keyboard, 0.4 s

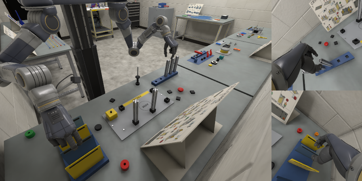R -216 410 239, 0 100 1, 64 1 -77, 34, tips 15 22 124, 23 71 126, 6 71 125, -10 40 66, -21 40 59. L 240 374 862, 0 100 0, -66 0 75, 20, tips 15 -23 124, 15 -71 125, 6 -44 74, -10 -40 66, -22 -39 60. Base. Camera 568, 0 63 78, 100 0 0

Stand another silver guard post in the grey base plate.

L> f8 s2 e1 x2 thumb 0 -3 -1 index 0 3 0
